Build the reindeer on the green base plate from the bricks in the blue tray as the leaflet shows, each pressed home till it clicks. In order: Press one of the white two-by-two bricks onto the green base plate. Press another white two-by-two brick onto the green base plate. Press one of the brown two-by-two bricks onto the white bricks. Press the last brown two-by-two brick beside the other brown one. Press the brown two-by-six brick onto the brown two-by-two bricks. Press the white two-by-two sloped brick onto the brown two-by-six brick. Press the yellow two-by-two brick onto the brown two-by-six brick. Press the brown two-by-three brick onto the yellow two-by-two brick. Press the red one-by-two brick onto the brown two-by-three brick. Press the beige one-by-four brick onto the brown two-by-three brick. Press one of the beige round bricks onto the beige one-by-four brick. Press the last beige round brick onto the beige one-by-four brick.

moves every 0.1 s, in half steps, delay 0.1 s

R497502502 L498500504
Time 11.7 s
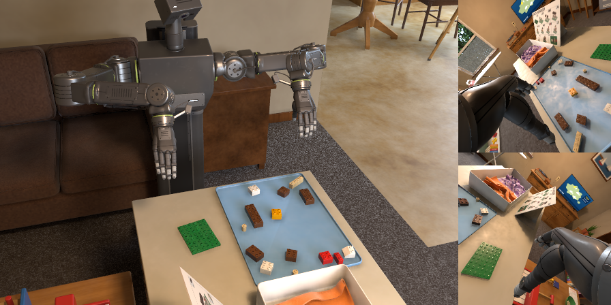C535 R459700515500600500518500402081t513490603i518589604m503589605r489590602l476588586e381662558 L556696565500600500482500598081t513510603i518411604m503410605r489410602l476412586e578675656

R497496502 L498496504
R497484502e502482499 L498484504e498474501
R498466501e502462499 L498466504e500456500
R499448503e503444501 L498448504e498438501
R498436504e503438501 L498436504e497422502
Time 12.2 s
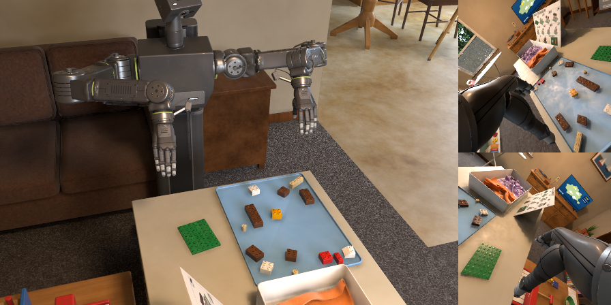C535 R459697515500600500518500402081t513490603i518589604m503589605r489590602l476588586e381660558 L556693565500600500482500598081t513510603i518411604m503410605r489410602l476412586e578673656

R497434502e503438501 L498436504e497422502
R497436502e503440501 L497436502e498424501
R497444502e503442501 L497444502e498434501
R498452501e502448499 L498450501e500440500
R498454501e502448499 L499454503e500446500
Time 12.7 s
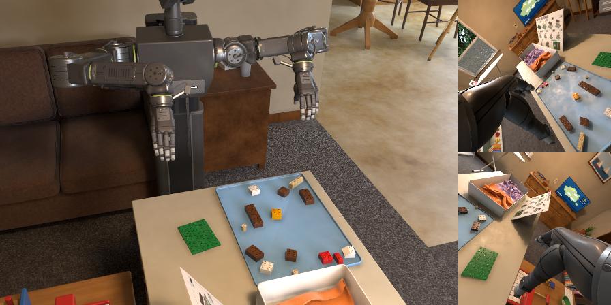C535 R459683515500600500518500402081t513490603i518589604m503589605r489590602l476588586e381648558 L556679565500600500482500598081t513510603i518411604m503410605r489410602l476412586e578659656

R498462501e501452497 L499462503e502454499
R497476502e502466499 L498476504
hold
R497500502
hold
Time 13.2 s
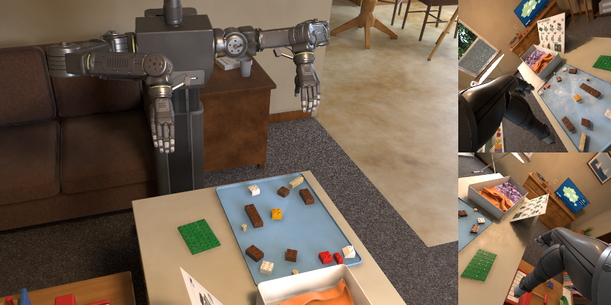C535 R459678515500600500518500402081t513490603i518589604m503589605r489590602l476588586e381640558 L556674565500600500482500598081t513510603i518411604m503410605r489410602l476412586e578652656

hold
hold
B501501497
B502503487
B505507471
B508511454
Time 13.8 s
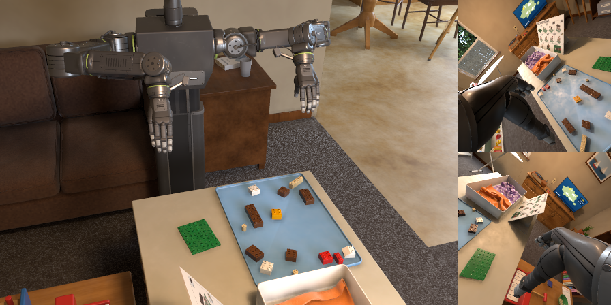C535 R456677514500600500515500401081t513490603i518589604m503589605r489590602l476588586e380640558 L555673563500600500484500599081t513510603i518411604m503410605r489410602l476412586e579652654

B511515441
B513517432
B514518427
B514518426
B513517429
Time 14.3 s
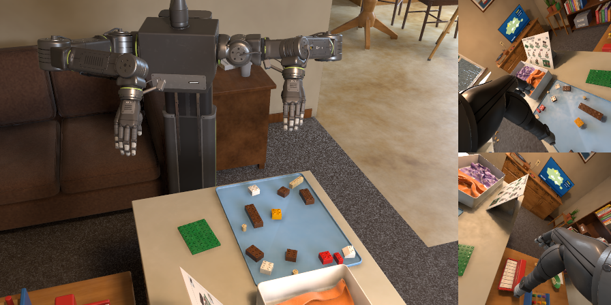C535 R433678510500600500493500400081t513490603i518589604m503589605r489590602l476588586e369640570 L540674535500600500507500600081t513510603i518411604m503410605r489410602l476412586e583652622

B512515437
B510512450
B507509465
B503505482
hold
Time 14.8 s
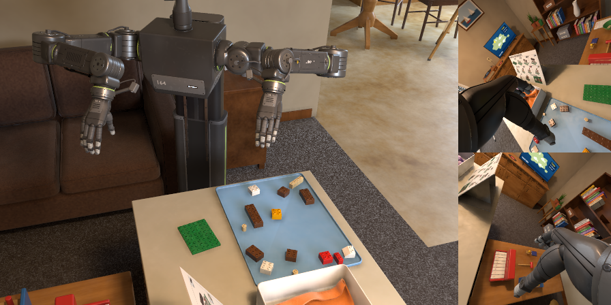C535 R414678511500600500475500403081t513490603i518589604m503589605r489590602l476588586e361640583 L523674516500600500525499597081t513510603i518411604m503410605r489410602l476412586e581652591

hold
hold
hold
hold
hold
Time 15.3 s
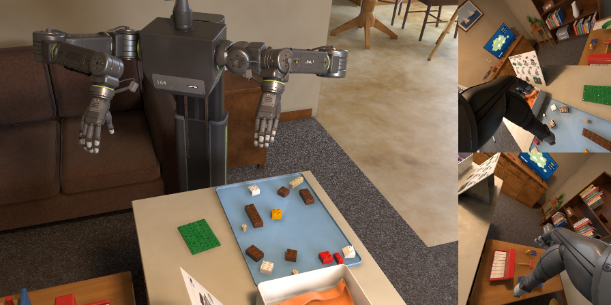C535 R413677512500600500475500403081t513490603i518589604m503589605r489590602l476588586e361640583 L523673517500600500525500597081t513510603i518411604m503410605r489410602l476412586e581652590

hold
hold
hold
hold
hold
hold
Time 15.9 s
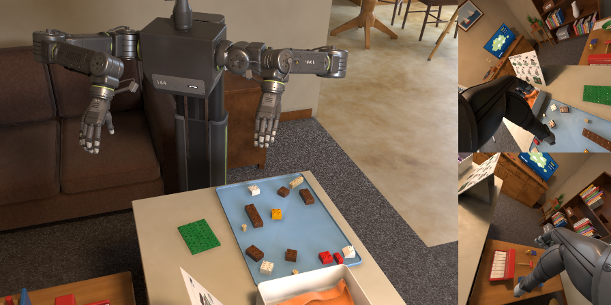C535 R413677512500600500475500403081t513490603i518589604m503589605r489590602l476588586e361640583 L523673517500600500525500597081t513510603i518411604m503410605r489410602l476412586e581652590

Lr500503501
Li501500500m501500500r500520500l501510505
Li502500500r501549484l504536503
Lm502500500r502550462l506553484
Lr502532458l505541461
Ll502517463
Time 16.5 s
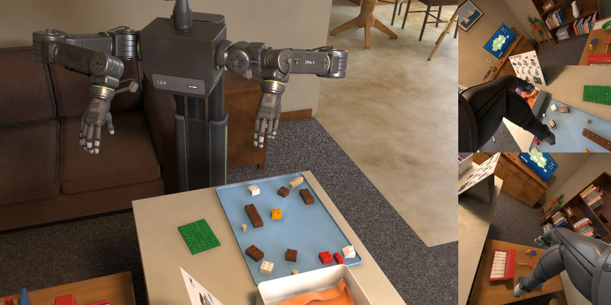C535 R414677512500600500475500403081t513490603i518589604m503589605r489590602l476588586e361640583 L523673517500600500525500597081t513510603i519411604m505410605r490458586l480450588e581652590

Lr500501490l501502482
Lr500500497l500499494
Lr500500498l500500498
L496514505502506499500
L493540507504518500500r500500498l500500499
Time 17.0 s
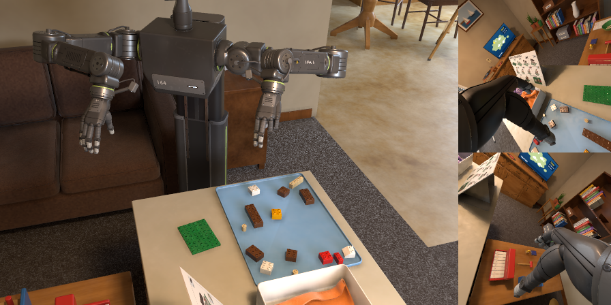C535 R414677512500600500475500403081t513490603i518589604m503589605r489590602l476588586e361640583 L523673517500600500525500597081t513511603i520411604m506410605r491467558l482467551e581652590

L486576511508536498500
Re502498499 L484614519511554498500e502578499
L486646530512566500500r500499499e501594513
L493670546509572504500e499614536
L505680562504572507500e496624563
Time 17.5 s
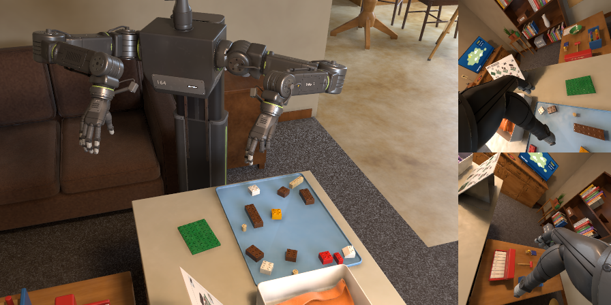C535 R413678512500600500475500403081t513490603i518589604m503589605r489590602l476588586e361640583 L521693520502600507554493584081t513511603i520411604m506410605r492467556l482467550e581664590

L517680578498566508500e493618589
L531670589494558509500e491598608
L541652594491546505500e491570616
L546626591489536502500e489546612
L542596580492524498500e490526595
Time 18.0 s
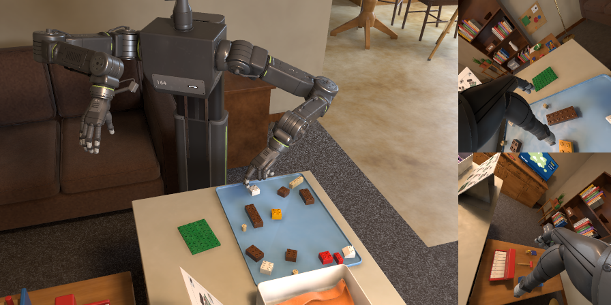C535 R414677512500600500475500403081t513490603i518589604m503589605r489590602l476588586e361640583 L526728536499600504584499554081t513511603i520411604m506410605r492466556l482467550e580688608

L531564558493516497500e491512566
L518534533e496504535
Le500498512
hold
hold
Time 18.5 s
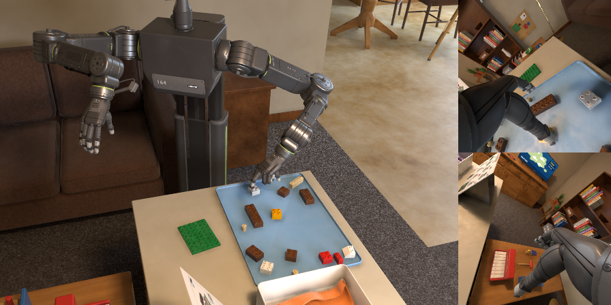C535 R413678512500600500475500403081t513490603i518589604m503589605r489590602l476588586e361640583 L531739545500600500589500546081t513511603i520411604m506410605r492466556l482467550e578692622

hold
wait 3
L498502504
hold
hold
hold
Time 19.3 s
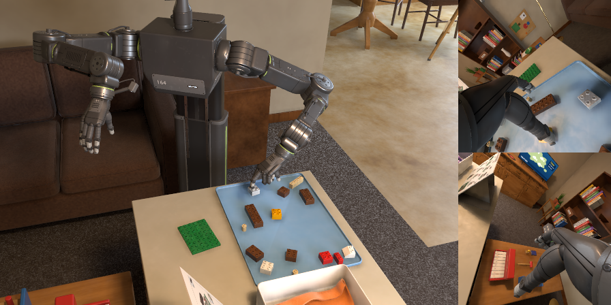C535 R414677512500600500475500403081t513490603i518589604m503589605r489590602l476588586e361640583 L531739545500600500589500546081t513511603i520411604m506410605r492466556l482467550e578692622

L493508519t500499500i500503501m500501500
L484518535t500494501i500509501m500507500
L474532561499498498500t500489501i500514501m500512500
L467542576t500485501i500512500m500512500
L463548586499496498500t500487500i500510500m500512500e461532585
L462550584t500495500i500504500m500505500e453536585
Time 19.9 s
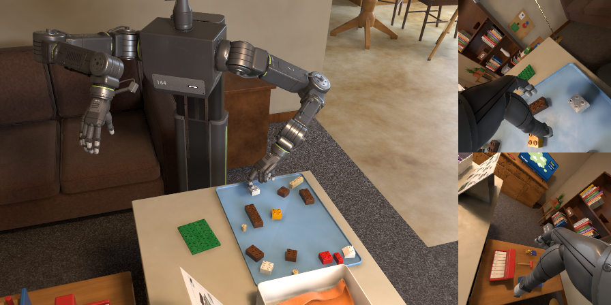C535 R414677512500600500475500403081t513490603i518589604m503589605r489590602l476588586e361640583 L528743553501600500589500546064t513500605i520425606m505421605r492466556l482467550e576694630

L469546564t500495500i500504500m500505500
L479542543500498500500t500495500i500501500m500501500
L489530523t500484499i500506500m500506499r500500498l500500498
L496522512t500498500i500501500m500501500r500500499l501500500
L497512507t500503500m500501500r500500501
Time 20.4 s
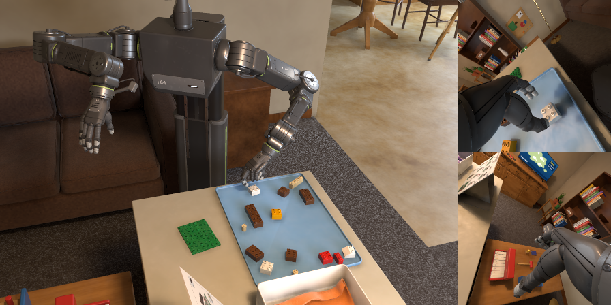C535 R413677512500600500475500403081t513490603i518589604m503589605r489590602l476588586e361640583 L522752565501600500588499548044t513487604i520431606m505429605r492466555l482467550e569699642

Lr500500501l500500501
hold
hold
L498516501
L498530501
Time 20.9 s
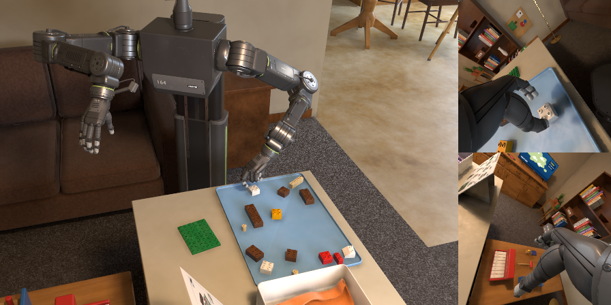C535 R413677512500600500475500403081t513490603i518589604m503589605r489590602l476588586e361640583 L522753565501600500588499548047t513490604i520431606m505430605r492466556l482467550e569699643

L498542501
L498540501
L500532500
L500522500
hold
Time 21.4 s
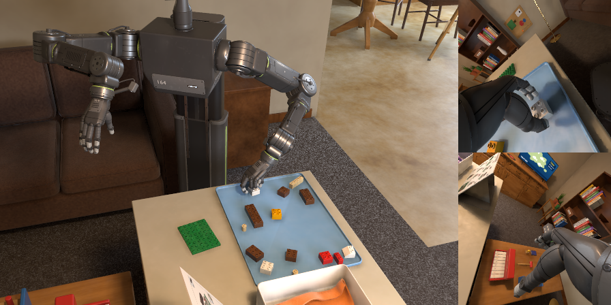C535 R413677512500600500475500403081t513490603i518589604m503589605r489590602l476588586e361640583 L522760565501600500588499548047t513490604i520431606m505430605r492466556l482467550e567701642

hold
hold
hold
L505502504499500503500t500494500i500505500m500505500
L511502507499498503500t500488500i500511500m500511500
L511502507t500488500i500512500m500512500
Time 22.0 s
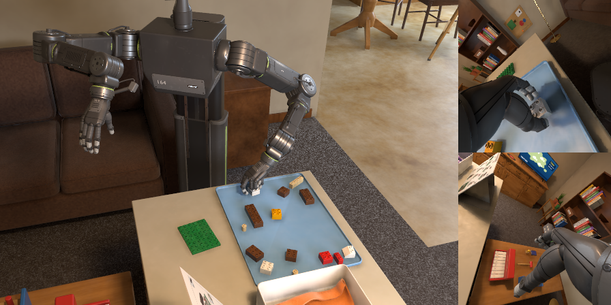C535 R413677512500600500475500403081t513490603i518589604m503589605r489590602l476588586e361640583 L522761565500600500588500548041t513487605i520434606m505433605r492466556l482467550e567702642

Lt500496500i500502500m500502500
Lt501487497i500506498m500505498r500500498l500500499
Lt502475491i499511496m499510495l501500498
Lt503470488i498516495m499514494r500500497
Lm499514495l501499498
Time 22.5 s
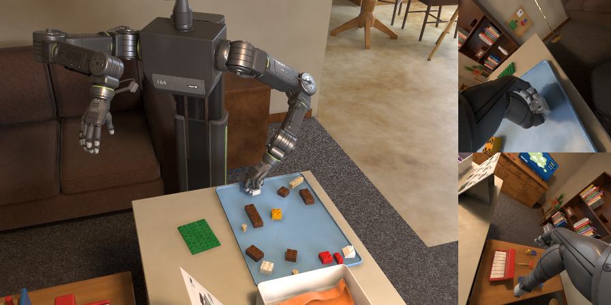C535 R413677512500600500475500403081t513490603i518589604m503589605r489590602l476588586e361640583 L524761566499600500587501549026t513479604i520440605m505440604r492466554l482467549e567701643

Lt503471488i498517495m500515495r500500498l501500498
Lr500500498l500500498
Ll501501498
hold
hold
hold
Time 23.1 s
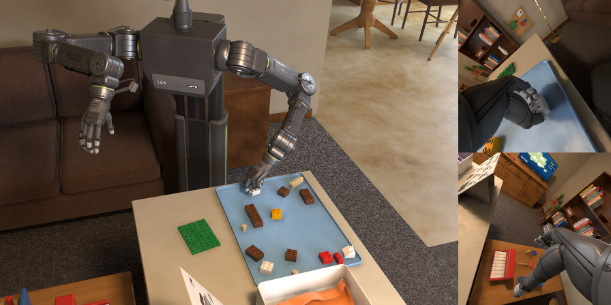C535 R413677512500600500475500403081t513490603i518589604m503589605r489590602l476588586e361640583 L524761566500600500587501549026t513478604i519440605m506440605r492467551l483468545e567701643

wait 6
R486502520500492500500e481492519 L498480501
R470502539500484500500e461478543 L496458498
R449500562500474500500e437466574 L485440479
R431500579500466500500e424462598 L468436459
R419500594500458500500e414482616 L448450426500502500500
R415502603502454499500e410510628 L434470407
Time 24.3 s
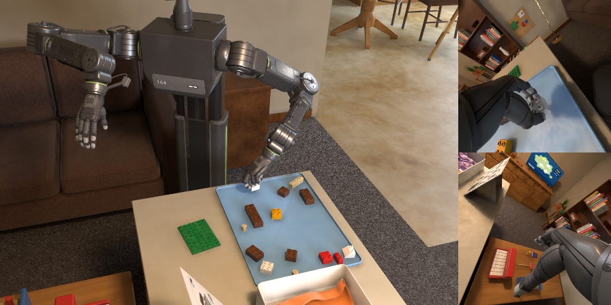C535 R407677520499600499487499401081t513490603i518589604m503590605r489590602l476588586e352636593 L522753563500600499587501549026t513478604i519440605m506440605r492467551l483468545e569700640

R414502604502452499500e414532632 L427488392
R415502603502452499500e424550633 L425498389
R419500601502454499500 L425502389498502501500e465546362
R424502598502456499500 L424506387e447550371
R435500585502464499500 L422506388e431550376
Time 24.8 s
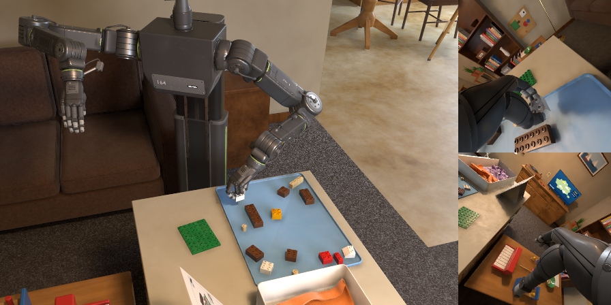C535 R390678540500600499520499402081t513490603i518589604m503590605r489590602l476588586e335642620 L507750542500600500588500548026t513478604i519440605m506440605r492467551l483468545e569708613

R449500566500470500500 L423506385498502501500e421544382
R467500541 L423508385
L424510387
L425516393
L430518405
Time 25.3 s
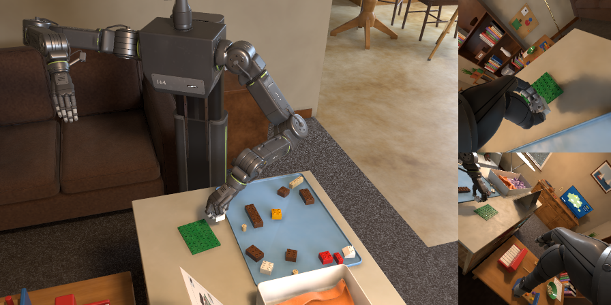C535 R380677552500600499538499408081t513490603i518589604m503590605r489590602l476588586e331648636 L492751518500600501589500547026t513478604i519441605m506440605r492467551l483468545e553717588

L446526430
L463530455
L481528476
L491520489498502501500
L497512495
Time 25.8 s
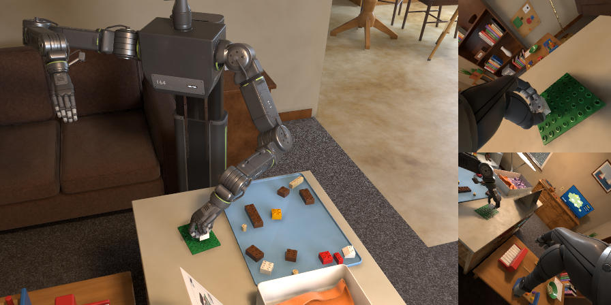C535 R380677552500600499538499408081t513490603i518589604m503590605r489590602l476588586e331648636 L481756503500600500589500546026t513479604i519440605m506440605r492467551l483468545e539718576

L499506498
L500502500498500501500
hold
hold
hold
